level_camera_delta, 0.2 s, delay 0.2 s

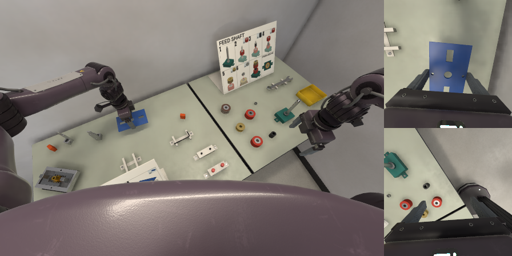R 417 532 243, 0 100 0, 1 0 -100, 110. L -313 645 408, 0 100 0, -37 0 93, 92. Base. Camera 724, 0 88 48, 100 0 0

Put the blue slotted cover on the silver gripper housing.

R500499499 L428451441500516500490 B500500500
